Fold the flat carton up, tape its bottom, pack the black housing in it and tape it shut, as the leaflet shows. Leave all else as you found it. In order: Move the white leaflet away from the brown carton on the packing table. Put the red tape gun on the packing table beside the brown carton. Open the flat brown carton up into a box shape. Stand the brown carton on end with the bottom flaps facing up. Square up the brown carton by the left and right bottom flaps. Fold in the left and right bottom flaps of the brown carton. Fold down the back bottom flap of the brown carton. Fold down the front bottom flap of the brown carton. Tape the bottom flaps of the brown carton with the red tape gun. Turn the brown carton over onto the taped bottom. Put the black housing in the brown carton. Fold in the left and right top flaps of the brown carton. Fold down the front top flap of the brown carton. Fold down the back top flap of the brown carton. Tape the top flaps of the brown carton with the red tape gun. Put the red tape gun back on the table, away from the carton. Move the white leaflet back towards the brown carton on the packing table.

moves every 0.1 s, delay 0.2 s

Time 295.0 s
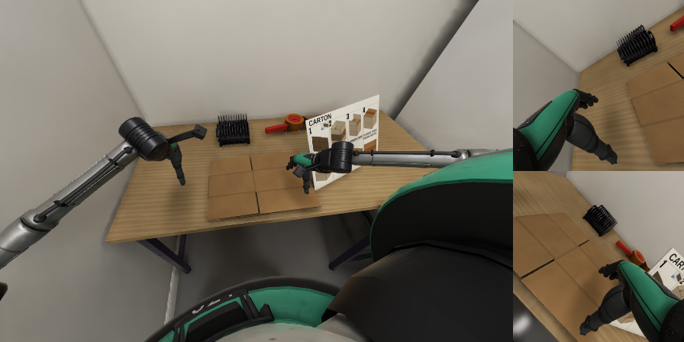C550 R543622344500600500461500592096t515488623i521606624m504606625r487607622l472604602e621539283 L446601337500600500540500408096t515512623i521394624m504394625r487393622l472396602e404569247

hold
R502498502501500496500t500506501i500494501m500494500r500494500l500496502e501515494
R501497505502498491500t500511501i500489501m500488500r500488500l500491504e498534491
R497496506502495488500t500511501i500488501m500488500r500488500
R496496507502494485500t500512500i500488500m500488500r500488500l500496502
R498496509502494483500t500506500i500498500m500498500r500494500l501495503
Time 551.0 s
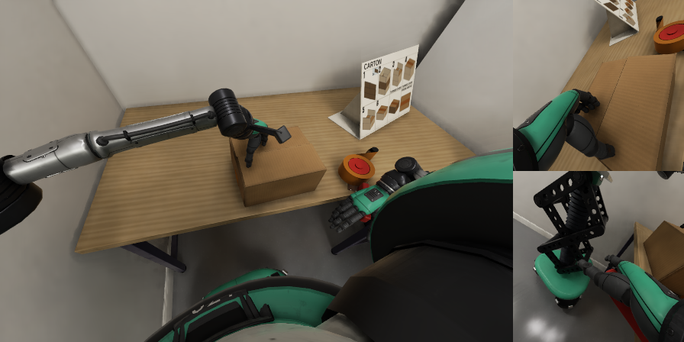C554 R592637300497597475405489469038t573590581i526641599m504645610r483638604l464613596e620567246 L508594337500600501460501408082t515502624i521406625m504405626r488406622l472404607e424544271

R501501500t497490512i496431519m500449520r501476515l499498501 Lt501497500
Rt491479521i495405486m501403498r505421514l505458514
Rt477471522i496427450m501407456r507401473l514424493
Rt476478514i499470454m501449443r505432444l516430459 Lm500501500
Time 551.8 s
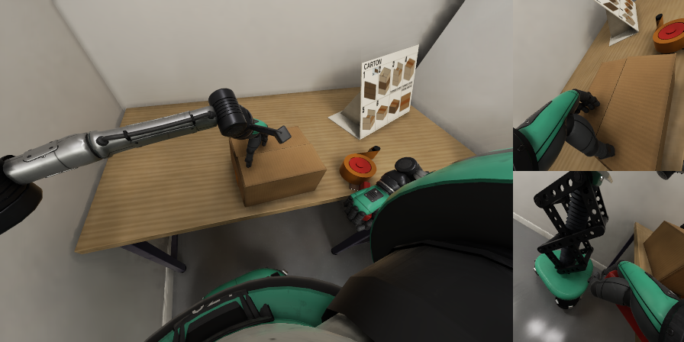C554 R593637300497597474406489469000t535567602i521540580m505539577r490536572l478537557e620567246 L508594337500600501460501408082t515502624i521406625m504405625r488406622l472404607e424544271

R500486500i499503480m500501486r500503483 L500509499499505500500
R500471499t498498499i500504480m500502485r500504482 L500514497498509500500i500502500m500502500
R500457500t499500499i500505480m500503485r500504482 L500513497498511500500t499490501i500504500m501503500
R500451503502501500500t499500499m500504484r500505481 L499510497499512500500t498492501m502502501
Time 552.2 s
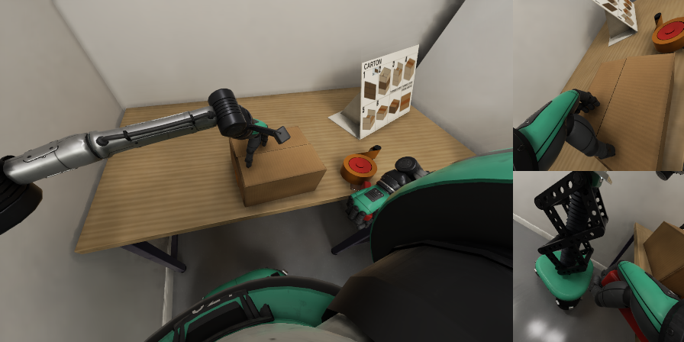C554 R593634300497596473405488469000t534562603i520539577m506537575r490536571l477537555e620566245 L508595337500600500456500410081t516502624i521406625m503405625r488406622l472404607e423544270

R497460522506505503500m500505483r500506481 L498510497499513501500t498494501i500502501
R493472542509511506500t499500500i500505480m500506483r500507480e500502514 L498510499499513501500t497497500m501501501
R491479552511514507500t500501500i500505479m499506482r500508479 L498510500499513500500t496499500i500499500
R492480551511515507500 L499510500498513500500t496500500m501500501
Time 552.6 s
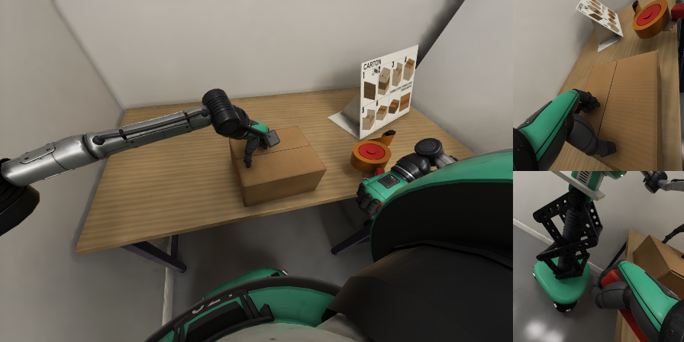C554 R591617305492597477404486474000t533561602i520538576m506536574r490535570l477537554e621565247 L508596337500600500442500418076t520498625i520408626m503406624r488406622l472404607e422545271

R492481548512515508500t501502500i500505479m499506482r500508479 L499512499t496500500
R492481547512515508500m499506482r500508478 L499514498t496500500
R492482546511515507500t500503499i500505478m499506481r500508480 L500516497
R493482547511515507500t500504499r499508479e496505513 L499517497m501498501
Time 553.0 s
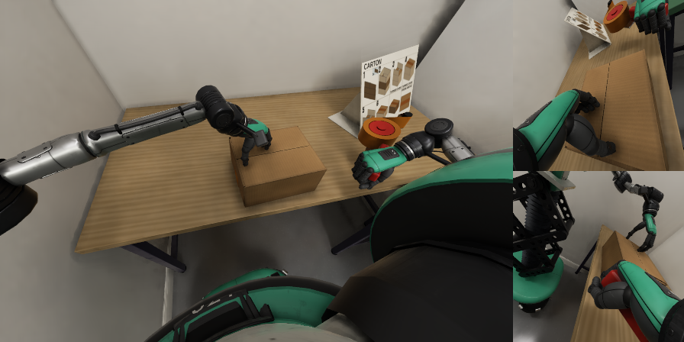C554 R587609326477597492403477492000t535561603i520537575m506536574r491534570l477537554e619568254 L507596337500600500432500426076t518499624i520407625m503408624r488406622l472404607e422545270

R493482547511515508500t500505498r499508477e496504512 L499518497t497500500
R495482546511516508500i500506478m499506480r499508479 L499518497498502501500i501499500
R496483545510516507500t499506497m498506480r499508477
R496484543510516507500t499507497i500506477r499508478
